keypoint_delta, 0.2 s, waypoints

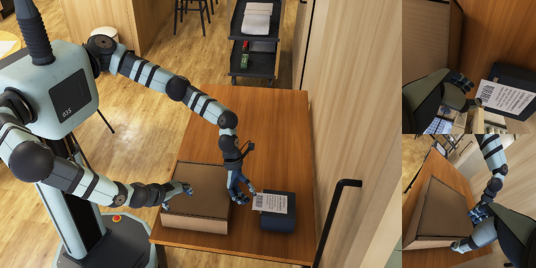R -114 916 759, 17 97 18, 70 -25 67, 66, tips 12 0 105, 18 79 105, 3 79 105, -10 79 102. L 128 981 817, 63 46 -62, 51 -85 -11, 27, tips 13 -19 104, 18 -59 106, 3 -59 105, -10 -60 102. Base. Camera 1869, -3 65 76, 100 4 0

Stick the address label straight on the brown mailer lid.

R500500500503499503497501497t500501500i500499500m500500500r500500500 L504504497502494499498502500t500500500i500500500m500500500r500501500 B500500500
